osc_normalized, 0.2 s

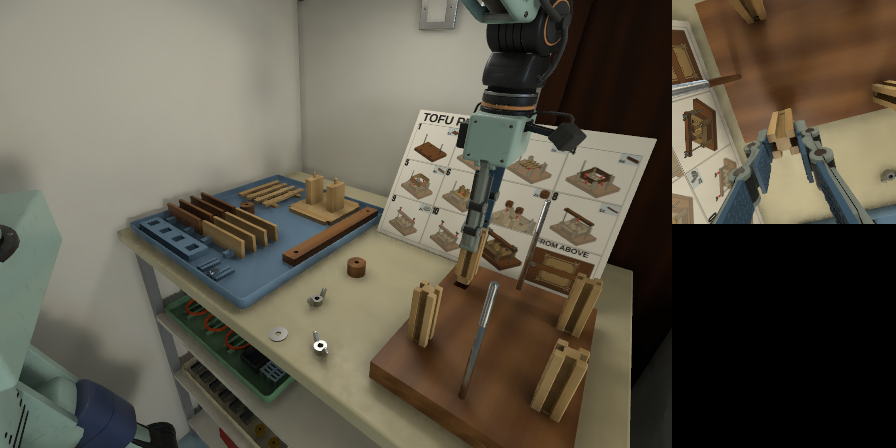R 649 -99 134, 0 1 -100, -93 -36 -1, 27. Base. Camera 232 -384 382, 45 77 -46, 87 -49 2

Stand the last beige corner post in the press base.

[0.000, 0.006, -0.008, 0.000, 0.000, 0.000, 0.79, 0.000, 0.000, 0.000]
